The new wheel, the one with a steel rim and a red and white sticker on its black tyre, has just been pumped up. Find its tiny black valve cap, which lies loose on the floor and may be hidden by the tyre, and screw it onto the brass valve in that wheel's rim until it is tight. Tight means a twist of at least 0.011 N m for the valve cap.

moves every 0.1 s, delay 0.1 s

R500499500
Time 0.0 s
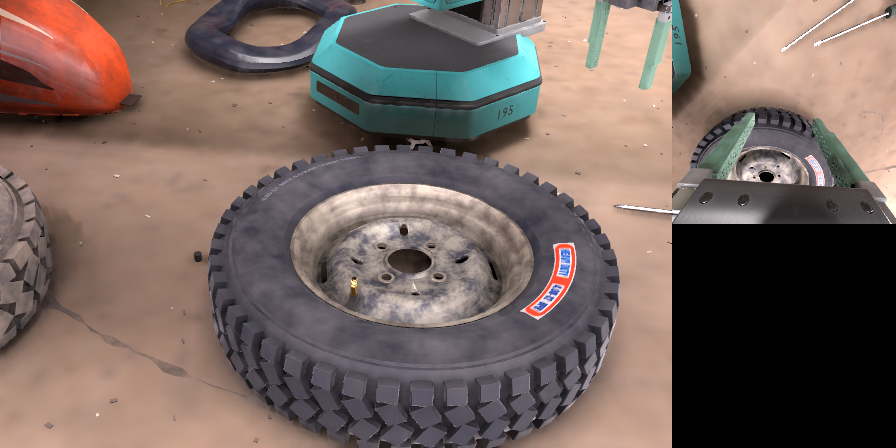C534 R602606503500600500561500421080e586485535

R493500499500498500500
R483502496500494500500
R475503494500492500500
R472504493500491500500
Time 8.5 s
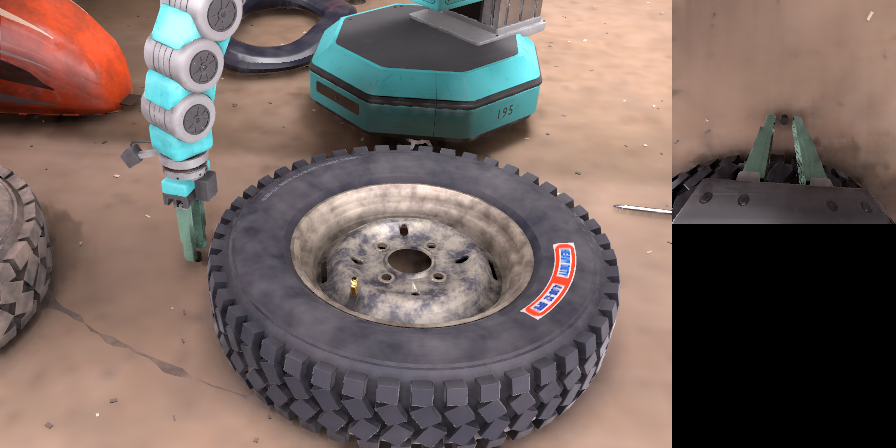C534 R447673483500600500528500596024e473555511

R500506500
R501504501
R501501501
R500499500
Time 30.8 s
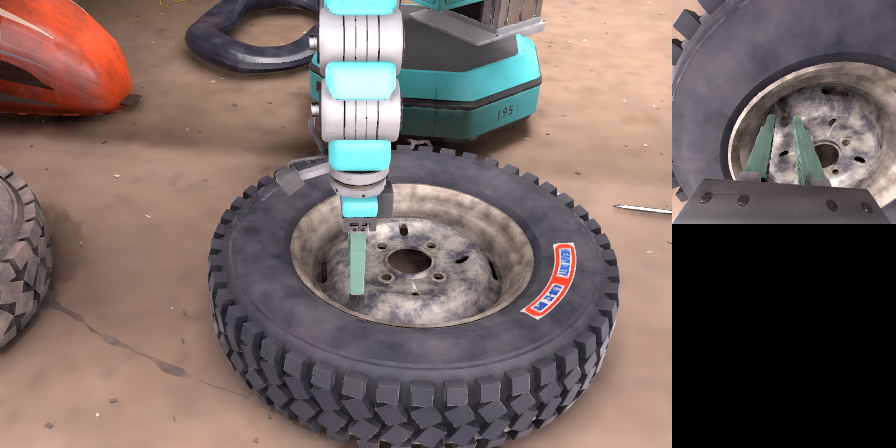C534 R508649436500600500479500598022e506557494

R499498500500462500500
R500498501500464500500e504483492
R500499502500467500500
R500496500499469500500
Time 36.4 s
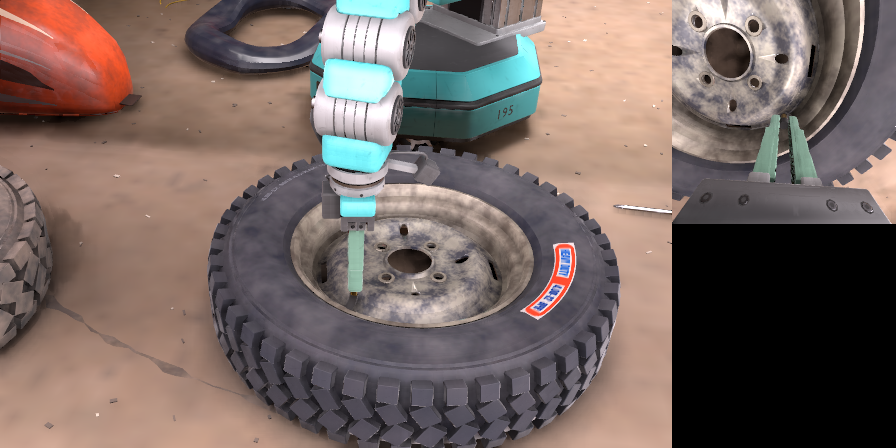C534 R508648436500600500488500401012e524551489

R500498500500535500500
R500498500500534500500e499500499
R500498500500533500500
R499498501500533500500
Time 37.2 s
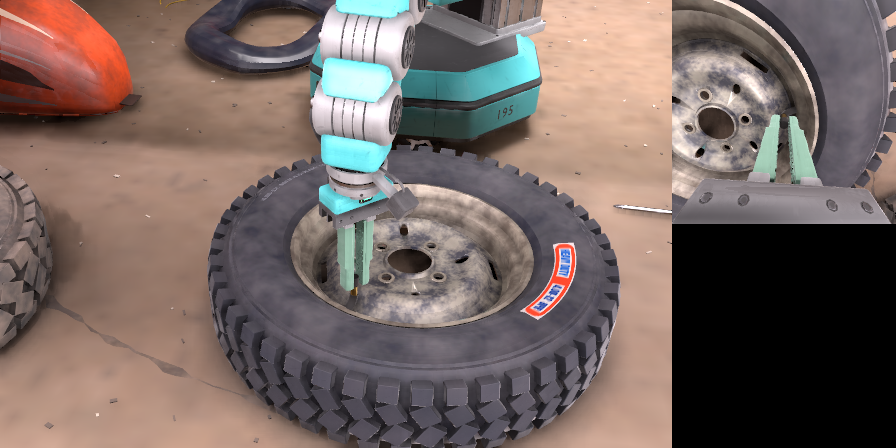C534 R507648436501600499409500459012e524552489

R499498502501526500500
R500499502501525500500
R500499501500523500500e501504500
R500499501500520500500e497497498
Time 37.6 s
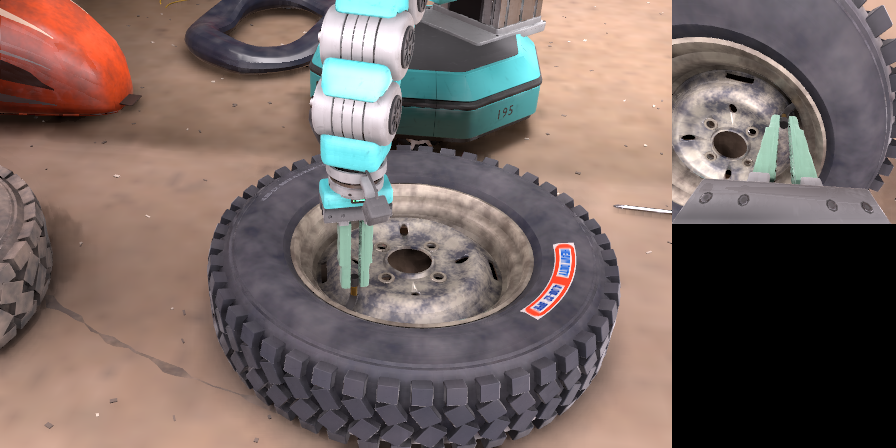C534 R507648436500600499400500495012e525553489

R499498501501512500500
hold
hold
R500498501
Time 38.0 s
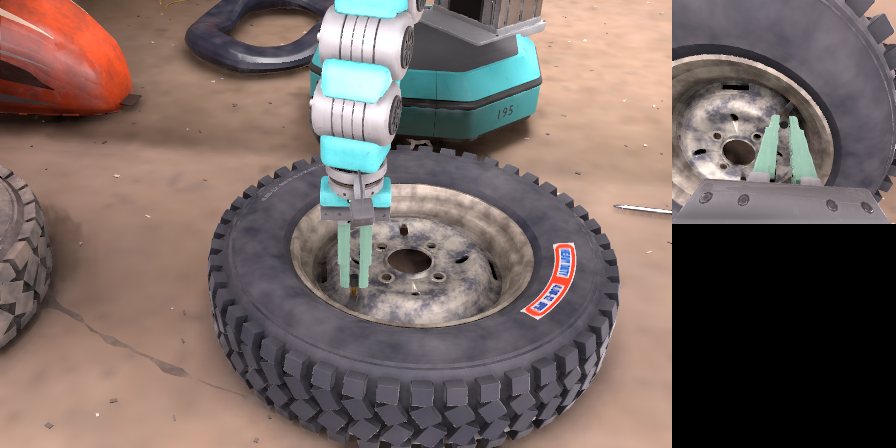C534 R507648436501600500400501502012e524552489

R500498501500500501514
R500498501500500500511
hold
hold
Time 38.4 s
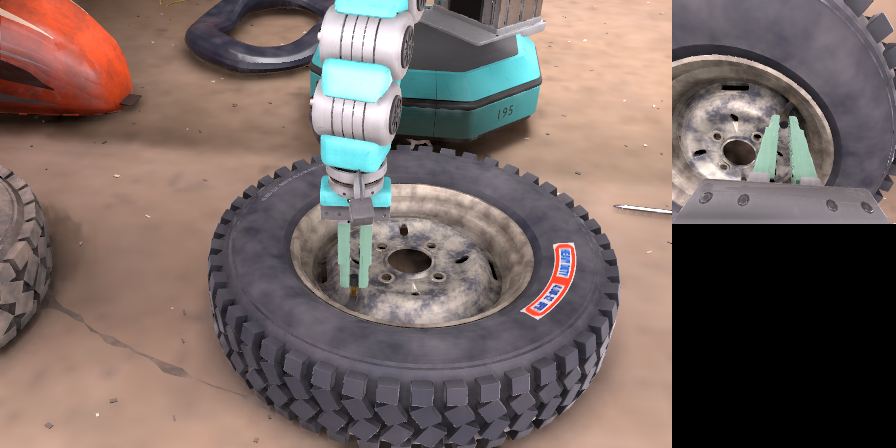C534 R507648436501600500400501503013e524551489

hold
R500499500
R500499500
hold
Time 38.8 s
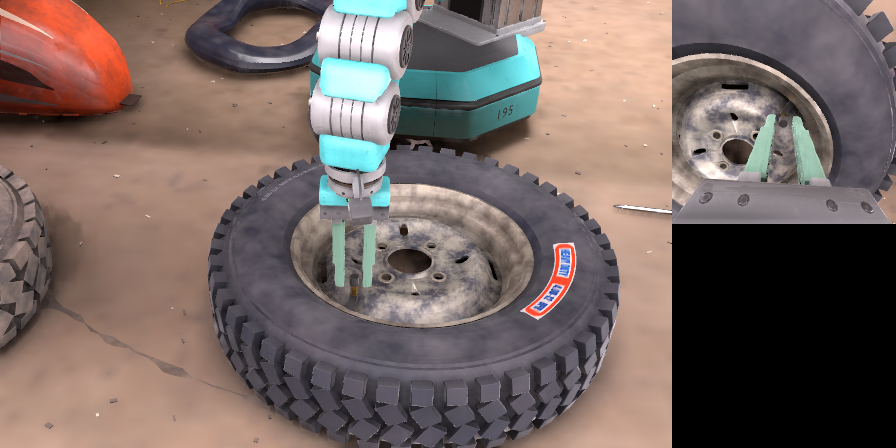C534 R507648437501600500400501502023e524552489

hold
R500499500500488501500
R500499500499476500500
R500498500499470500500
R500498501500468500500
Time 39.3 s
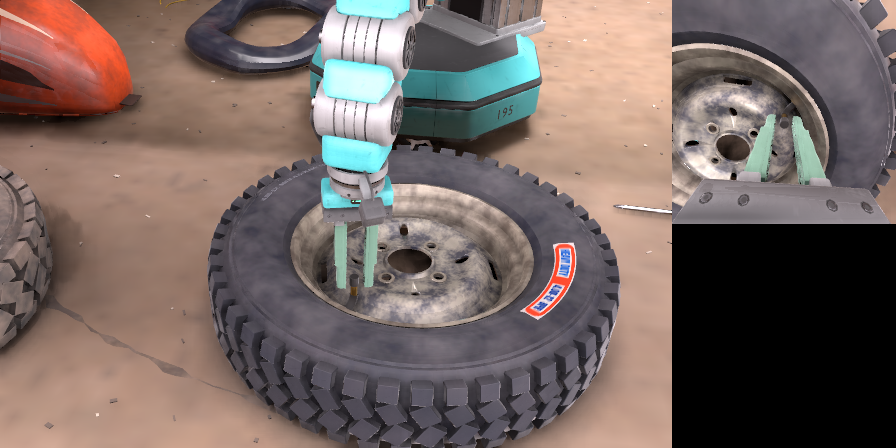C534 R507648436500600499402500479023e523549488

R502499500500465500500
R500499500500464500500
R500498501500462500500
R500499501500460500500
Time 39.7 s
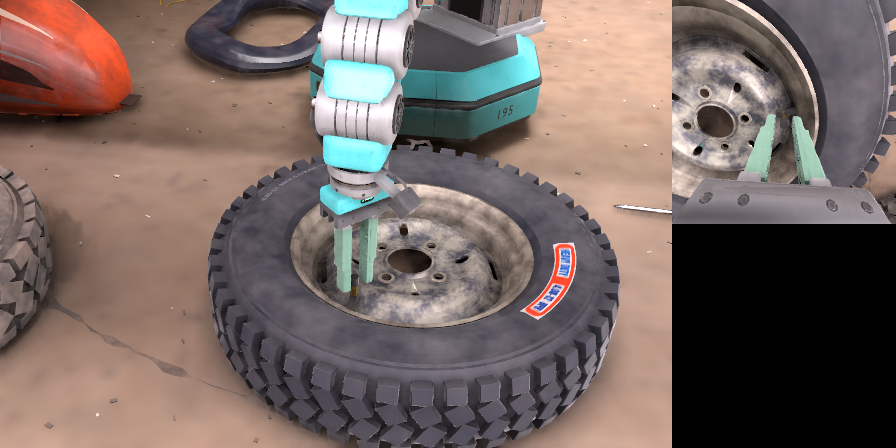C534 R508648436500600500432500427023e521546487

R500499501500458499500
R500498500500456499500
R500497499500455500500
R500497499500454500500
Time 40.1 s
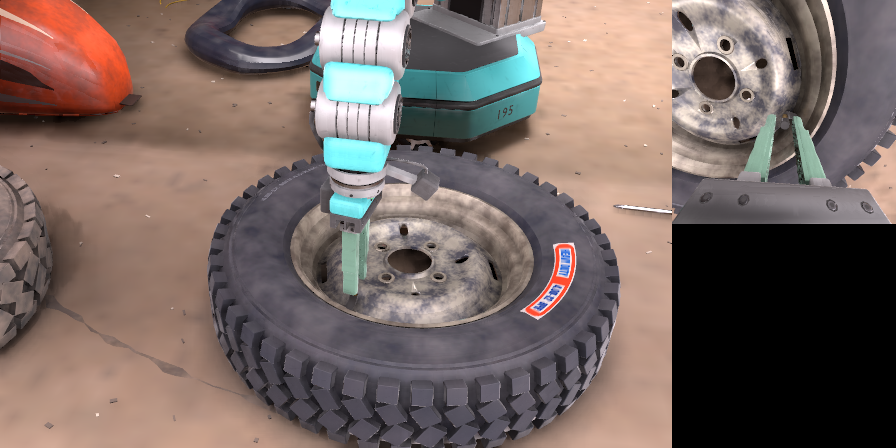C534 R508649436500600500483500402023e517545487

R500498500500453499500
R500499500500452499500
R500499500499451499500
R500498500499450499500
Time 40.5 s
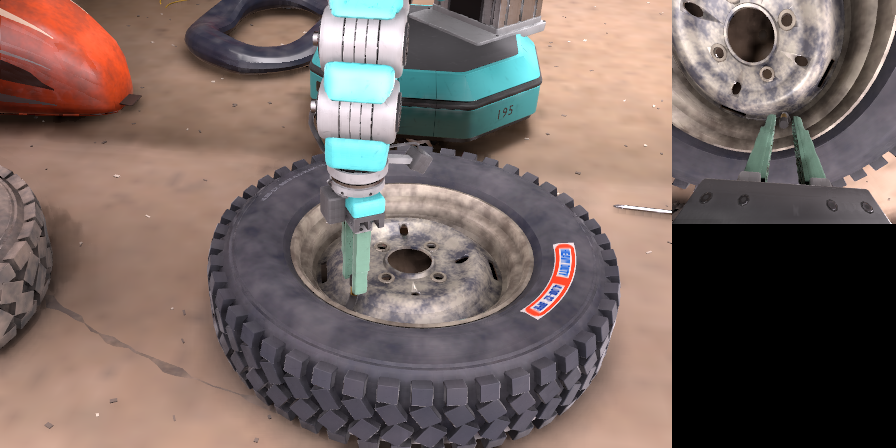C534 R508649436500600500552500415023e513545488

R500498500500450500500
R501499500500450500500
R500499500500449500500
R500500501500449499500e493513504
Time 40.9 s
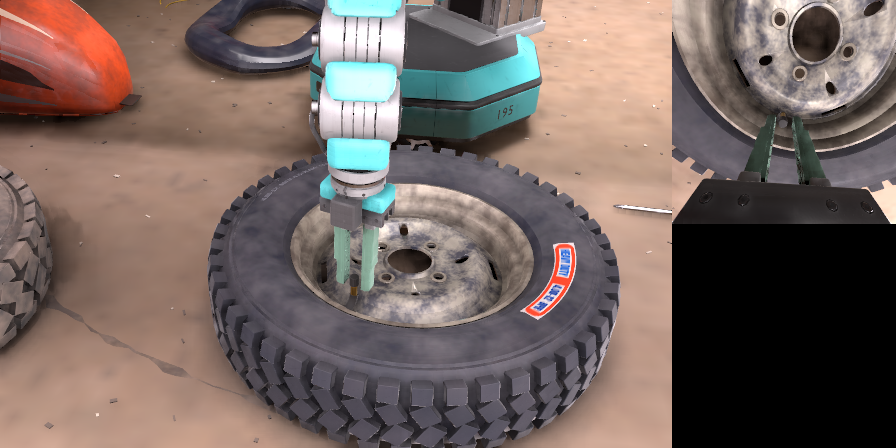C534 R508648436500600500597500474023e510548490

R500500500500450499500
R500499500499450500500e497507503
R500498501499451500500e499503501
R500499501500452500500e501502499
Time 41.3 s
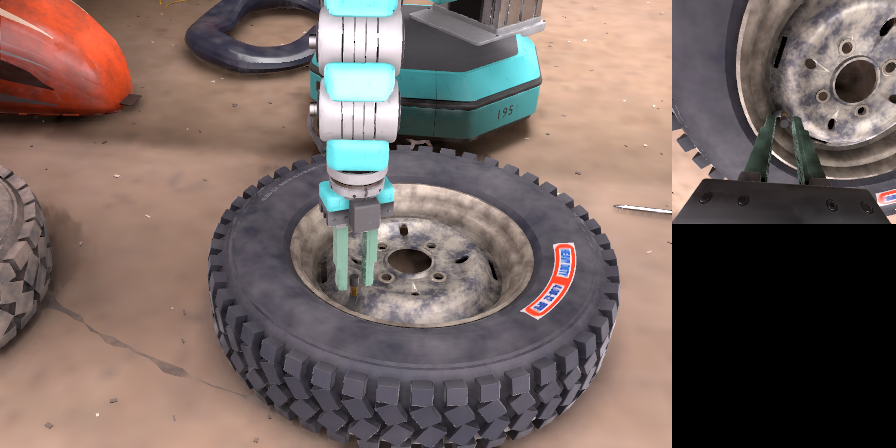C534 R508648436500600500588500548023e508550491

R500500501500452500500e500504499
R500498500500453500500
R500499501500454500500
R500498499499455500500
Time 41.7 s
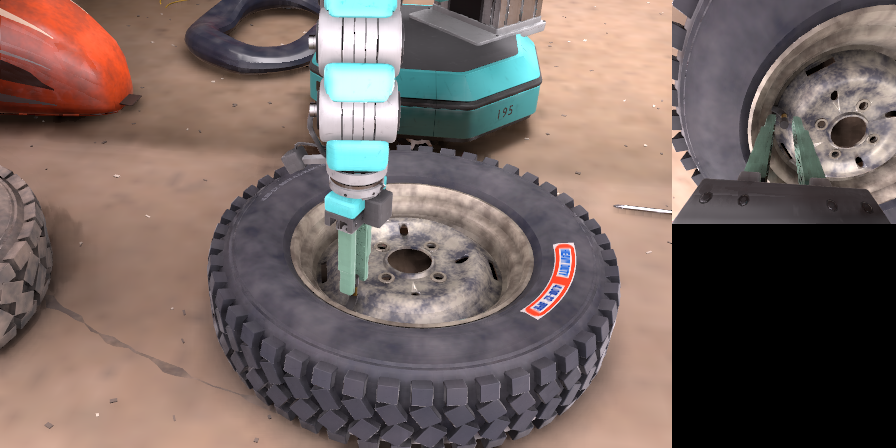C534 R508648437500600501527500596023e507552492

R499499499499457500500
R501500501500459499500e504492493
R500500501500461500500e506488492
R500497500499462500500e503494496
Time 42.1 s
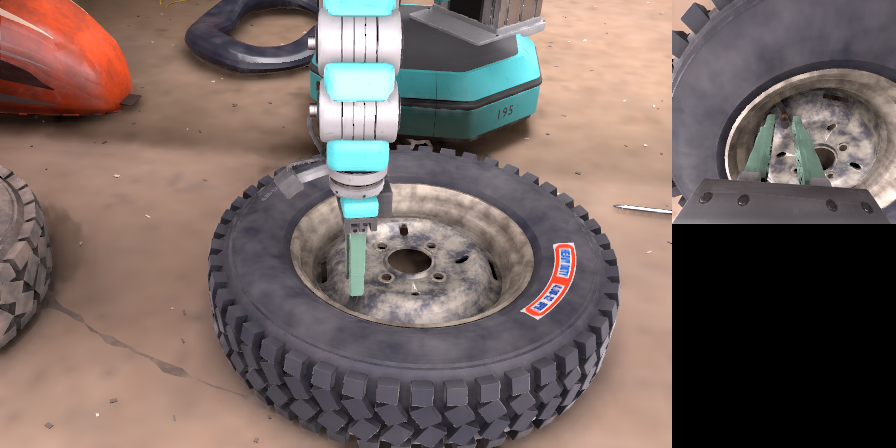C534 R507649436500600500465500594023e508550491

R500498501500464500500
R500497501500467500500
R500497500500469500500e499506501
R500499500500473500500
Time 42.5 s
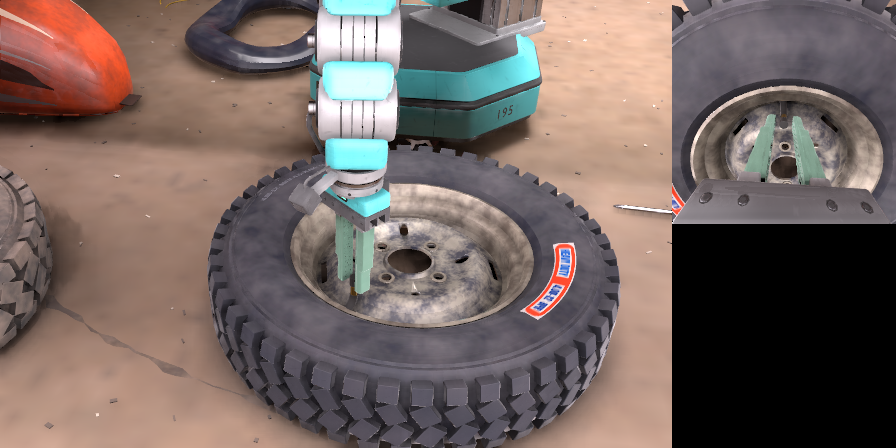C534 R507648437500600501423500564023e507551491

R500499499499484500500
Re502495497
R500498500e504493495
hold
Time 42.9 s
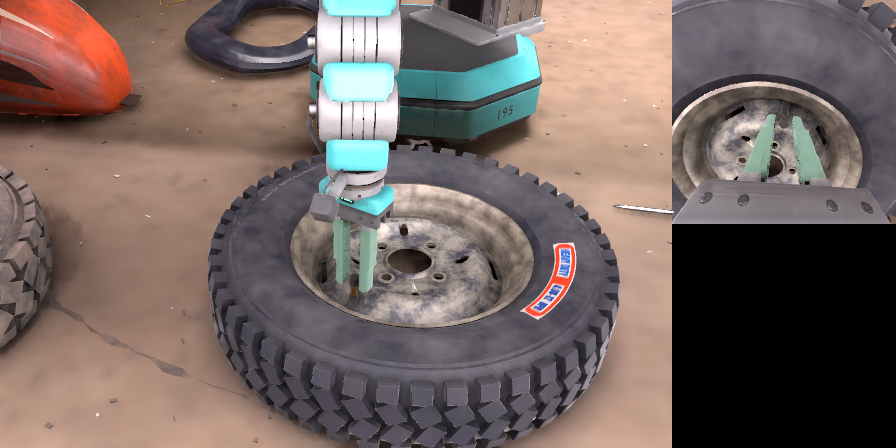C534 R507649436500600500415500553023e508550491

hold
R499498501500500500497
R500498500500500500496
hold
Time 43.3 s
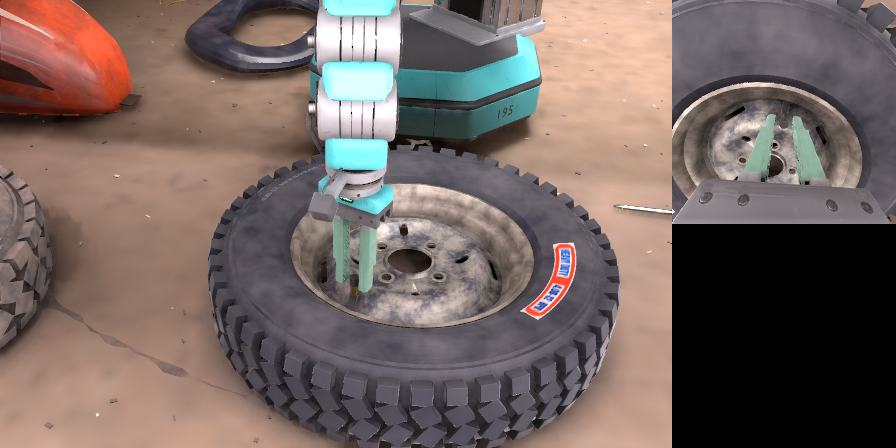C534 R507648436501600500415501553023e508549491

hold
hold
R500499501500500500497
hold
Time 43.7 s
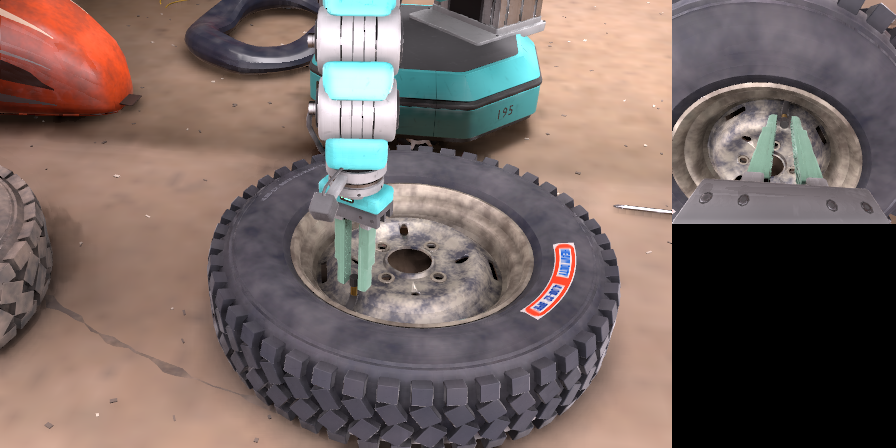C534 R507648436501600500415501553016e508550491

R500499500500500500497
hold
R500498500500500500497
hold
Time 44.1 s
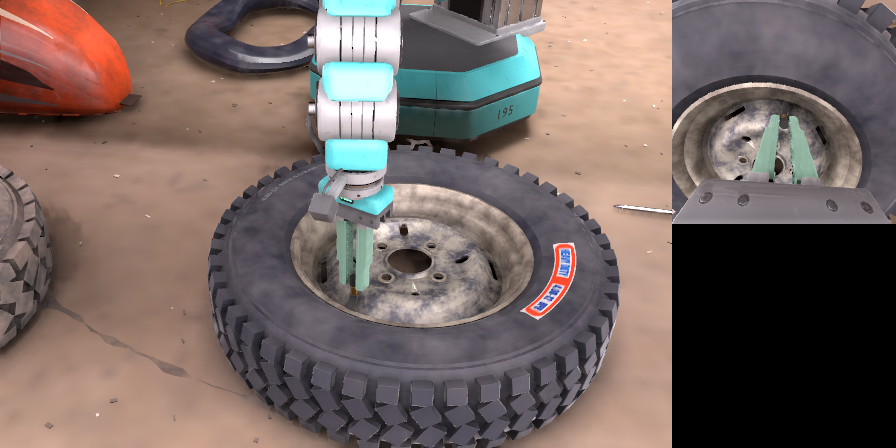C534 R507648436501600500415500553012e508550491

hold
R500498500
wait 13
R500497500500509500500
R499497500500518500500
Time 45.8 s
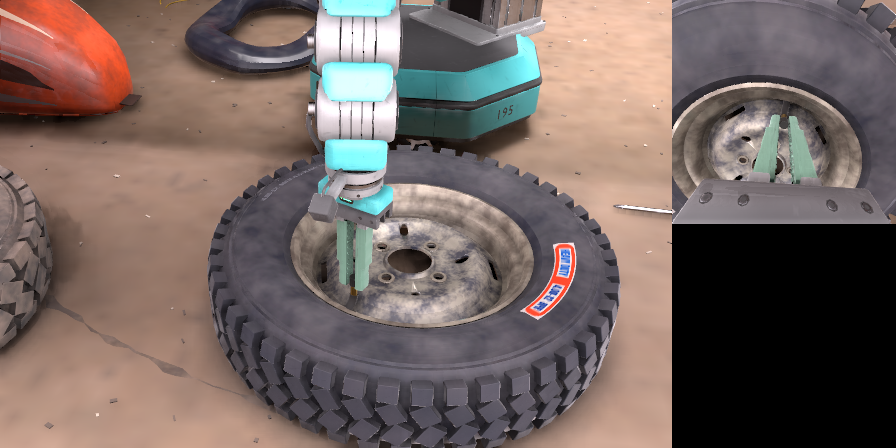C534 R507648436501600500418500557012e508550490

R500497500500522500500
R500497500500524501500
R500497500500526501500
R500497499499527500500
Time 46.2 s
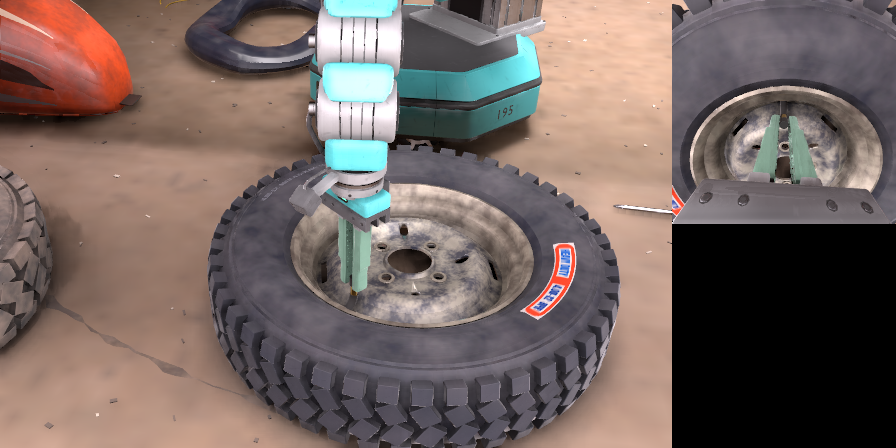C534 R507648436500600501444500583012e510548489

R500497499499528500500
R500497499500530500500
R500497500500531500500
R500497500500532500500
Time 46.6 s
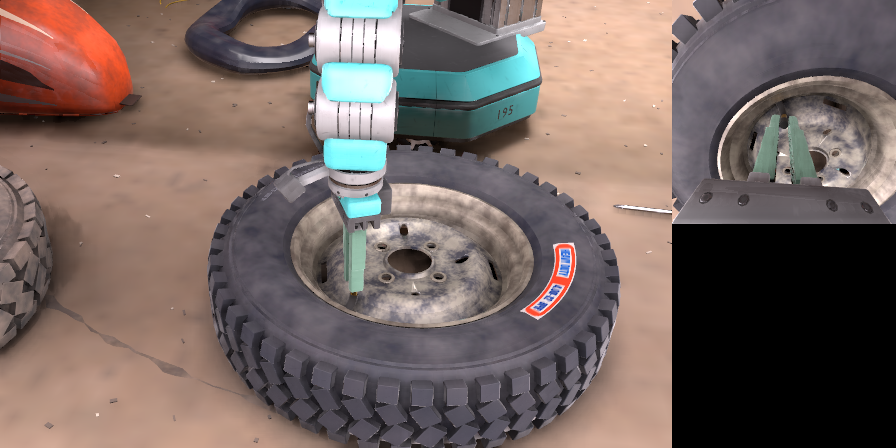C534 R507648436500600500485500599012e511546488

R500497499500533500500
R499497499500533500496
R500498499500534501508
R501498499499536501500
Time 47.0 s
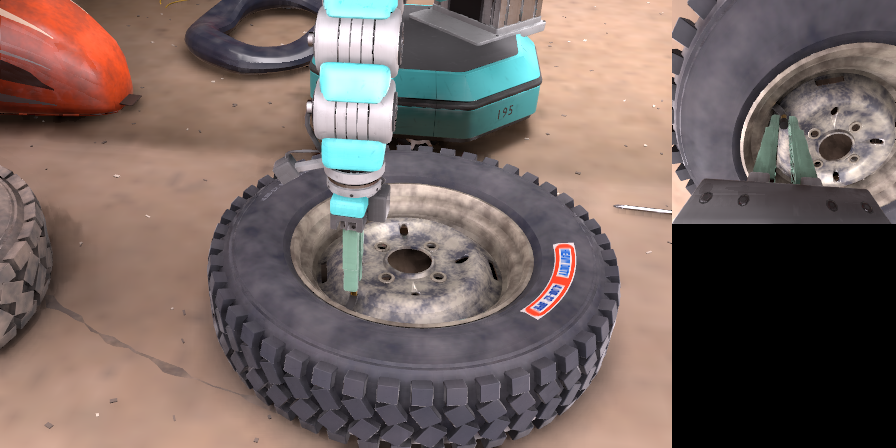C534 R507648437500600501535499594012e513545487

R501498498499537500500
R501498498500537500500
R500498499499537501500
R500498498499538501500
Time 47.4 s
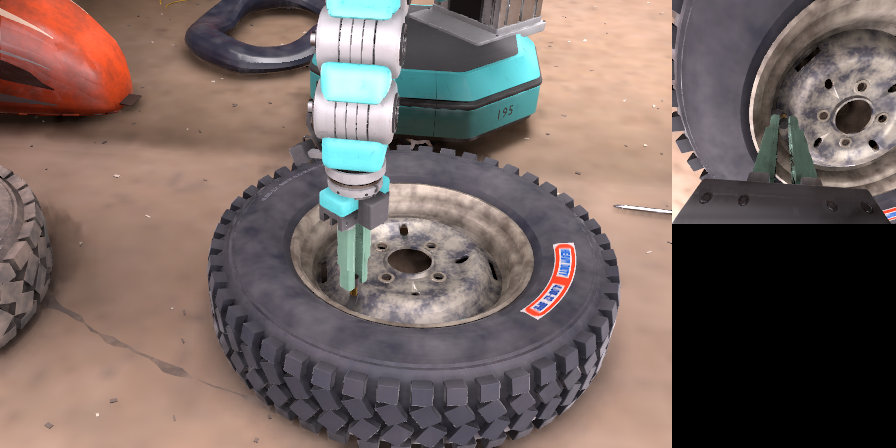C534 R507648437500600501579499561012e516545487

R500498498499539500500
R500498499500539500500
R500498499500539500500e513511501
R500498499500539501500
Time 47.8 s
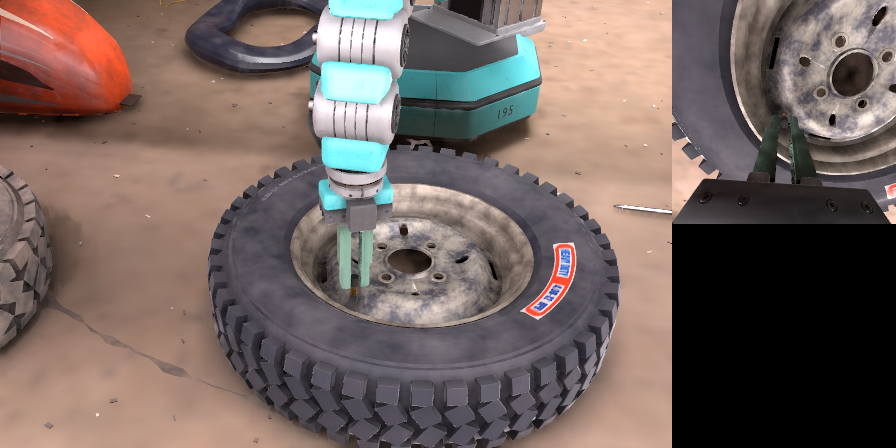C534 R507648436501600500600499506012e519546487

R501498500500539501500
R500498500500539500500
R500499501500540500500
R500499501500540500500
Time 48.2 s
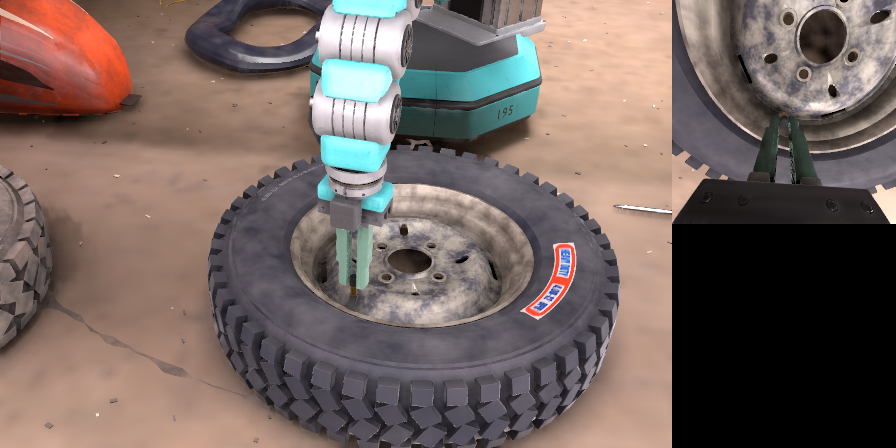C534 R507648436500600500586500449012e523550488

R501499502500539500500e503503501
R501499501500539500500
R501499500500539500500e500502499
R500499500500538500500
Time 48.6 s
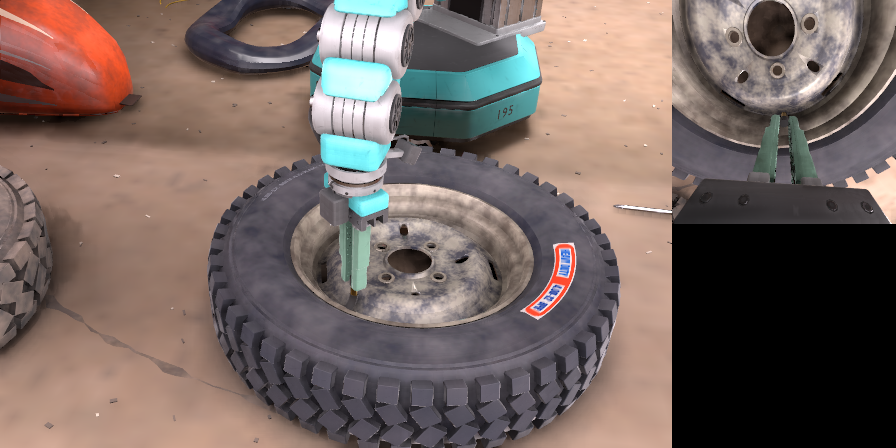C534 R507648436500600500543500410012e523550488

R500499500500537500500
R501499500500537500500
R500499500499537500500
R500499500499536500500e498497499
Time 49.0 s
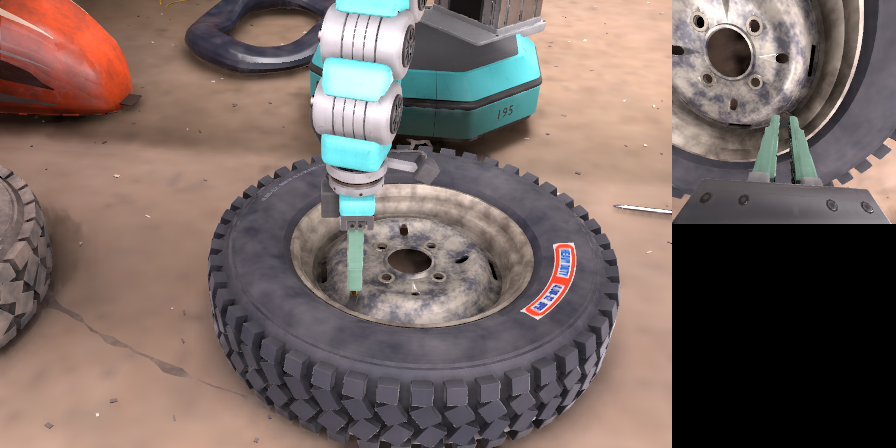C534 R507648436501600500488500401012e524552489

R501499500500535501500
R500499500500535500500
R500499500500534500500e499502499
R500499501500532500500
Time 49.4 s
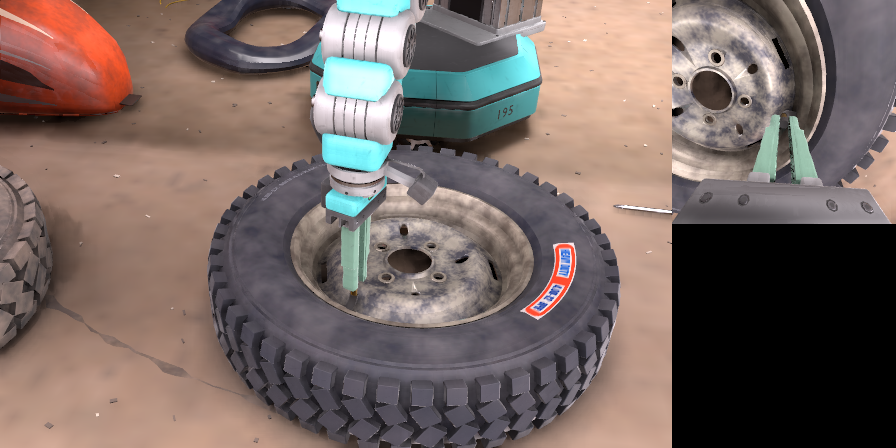C534 R507648436500600500440500420012e524551489

R500498501500531500500
R500498501500530500500e499500499
R500498501500529500500
R500498501500528500500
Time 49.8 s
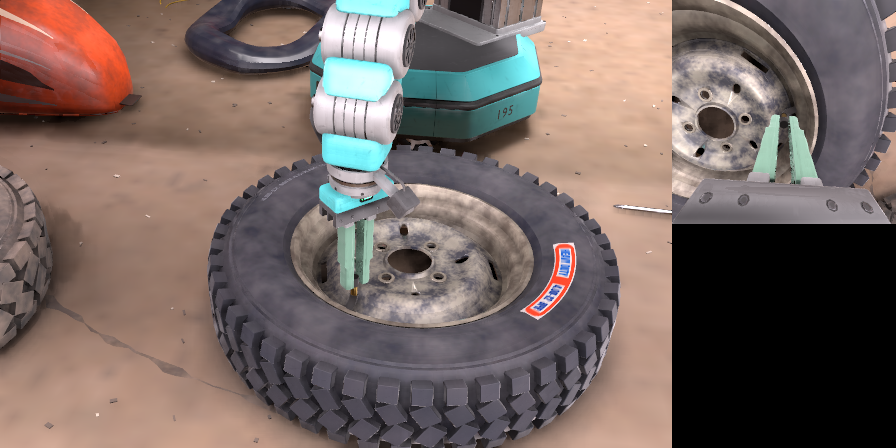C534 R507648436500600500409500459012e524550489

R500498501500526500500
R501499501500525500500e497501497
R501499500500524500500
R500499500500520500500
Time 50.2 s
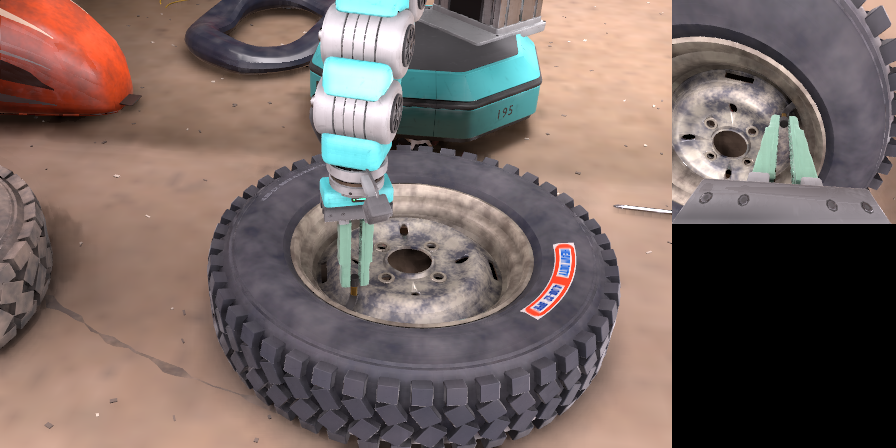C534 R507648436500600500400500491012e524550489

R500499501500512499500
hold
hold
R501499501500500501514
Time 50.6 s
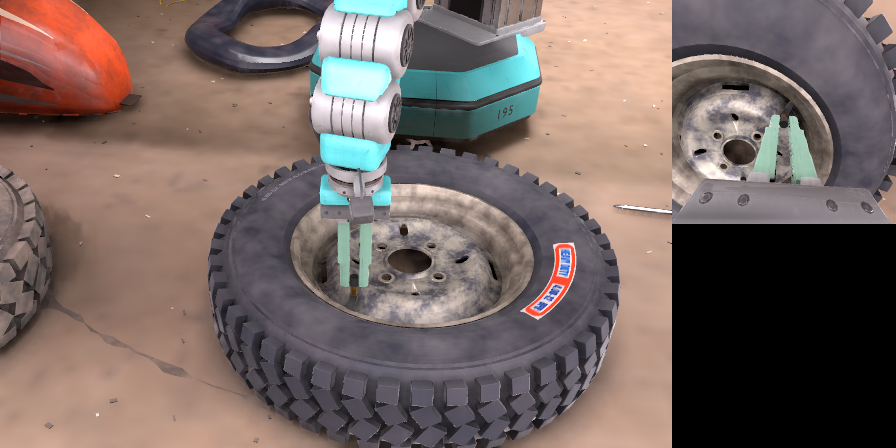C534 R507648436501600500400501502012e524551489

R501499501500500500511
hold
hold
R500498500
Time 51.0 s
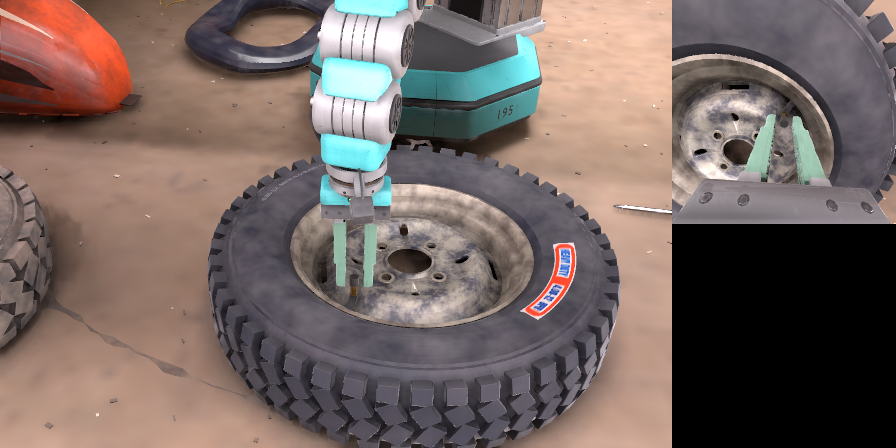C534 R507648437501600500400501502023e524551489

hold
hold
R500499500
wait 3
R500490499500500501517
R500481499
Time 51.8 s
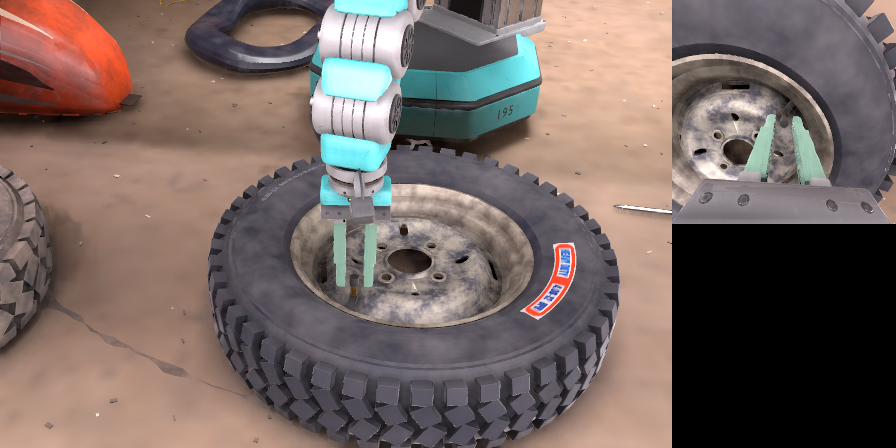C534 R507648437501600500400501502023e524550489

R500475499500500500500
R499473500
R499473502
R499473503
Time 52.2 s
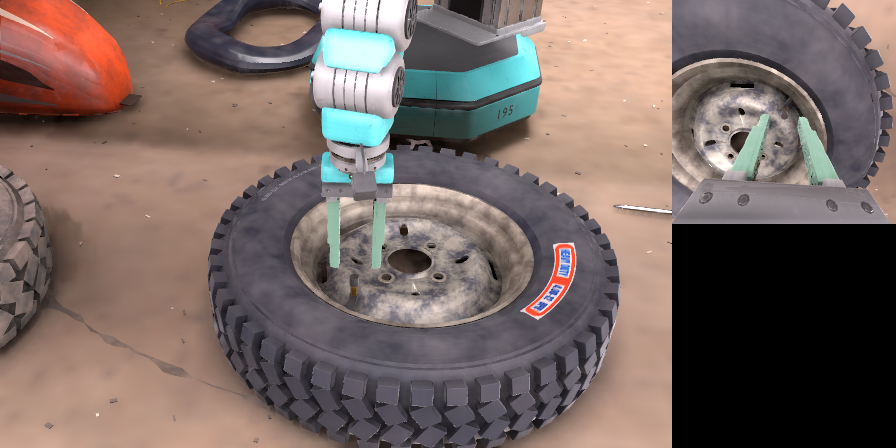C534 R507637436500600499400500502040e525540490

R499470503
R500469503
R500470503e502484503
R500470502
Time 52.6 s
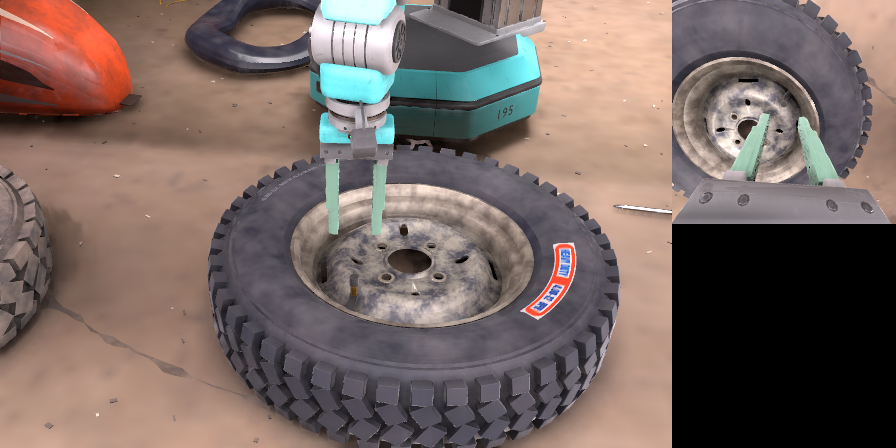C534 R507625437500600499400500502040e525530491

R500472503
R501473503
R500477503
R501481503
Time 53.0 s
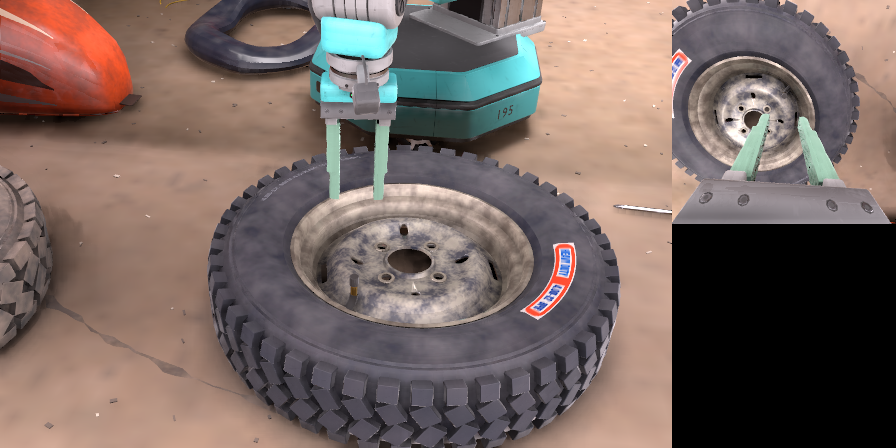C534 R507614438500600500400500502040e525521493

R500489502
hold
hold
hold
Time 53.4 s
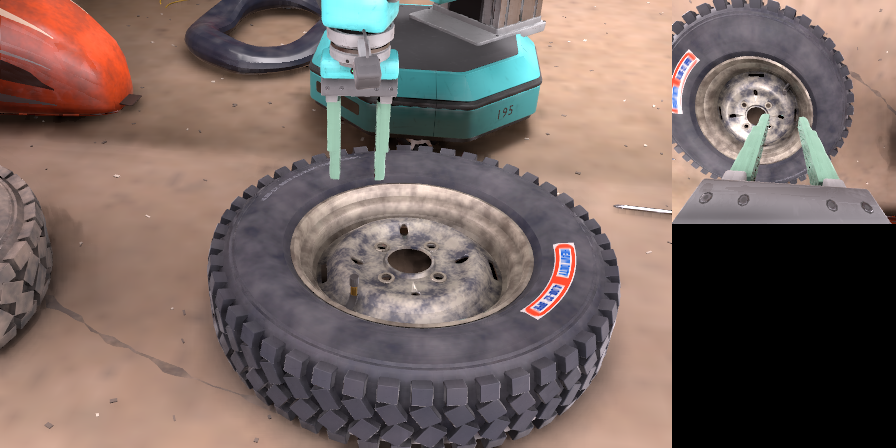C534 R507610439500600500400500502040e525520494

hold
hold
R500499501
hold
